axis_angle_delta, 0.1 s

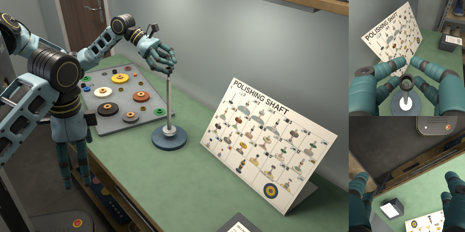R 339 -333 352, 0 0 -100, 0 100 0, 112, tips 19 -66 131, 19 66 131, -19 66 131, -19 -66 131. L 622 78 346, 65 -57 -50, -65 -76 0, 5, tips 19 12 129, 19 -9 128, -19 -18 130, -19 18 131. Base. Camera 453 -816 812, 16 78 -60, 98 -20 0

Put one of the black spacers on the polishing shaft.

right position: 0.0 0.0 0.0
left position: 0.0 0.0 -2.6; rotation: -0.01 -0.32 0.95 0.1; gripper: 0.5; index: 0.0 0.0 0.0; middle: 0.0 0.8 -0.3; ring: 0.0 -0.9 -0.3
base: 0.0 0.0 0.0
